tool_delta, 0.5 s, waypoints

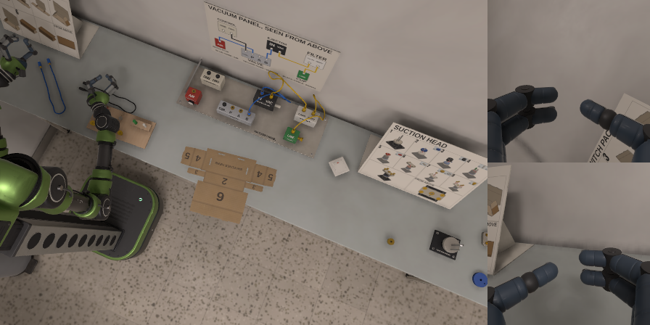R -601 1329 698, 13 6 99, 99 -7 -13, 22, tips 0 -20 129, 12 19 130, -12 19 130. L -835 1115 742, 47 -51 72, 44 84 31, 23, tips 0 20 130, 12 -20 131, -12 -19 131. Base. Camera 1438, 0 97 23, 100 0 0

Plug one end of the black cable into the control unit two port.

R498475500520523445501t500500500i500501500m500500500 L500500500500500500501t500501500i500500500m500500500
